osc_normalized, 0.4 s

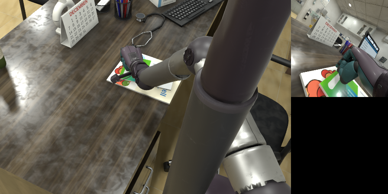R 590 561 41, 43 42 -80, 57 56 60, 0, tips 21 44 80, 17 47 124, 6 44 74, -10 41 66, -22 39 59. Camera -246 160 896, 62 21 -76, 41 -91 8

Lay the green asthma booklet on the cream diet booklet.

[-0.127, -0.136, 0.312, -0.037, 0.046, 0.001, 1.00, 0.000, 0.000, 0.000, 0.000, 0.000, 0.000, 0.000, 0.000, 0.000, 0.000, 0.000, 0.000, 0.000, 0.000, 0.000]
